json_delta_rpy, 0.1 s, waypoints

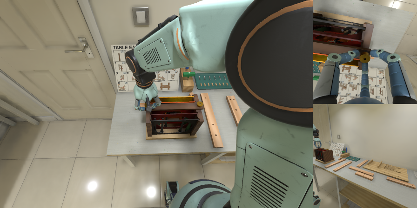R 365 269 231, 1 -1 -100, 28 96 -1, 31, tips 0 -24 146, 20 12 147, -20 12 146. Base. Camera 40 213 742, 54 3 -84, 5 -100 0

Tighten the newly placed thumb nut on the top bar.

{"arm": {"position": {"x": 0.6, "y": -0.2, "z": 0.5}, "rotation": {"roll": 0.1, "pitch": 0.0, "yaw": -0.9}, "thumb": {"thumb_x": 0.0, "thumb_y": -0.1, "thumb_z": 0.0}, "index": {"index_x": 0.1, "index_y": 0.0, "index_z": 0.0}, "middle": {"middle_x": -0.1, "middle_y": -0.6, "middle_z": -0.2}}, "base": {"forward": 0.0, "left": -0.6, "turn_left": 0.0}}
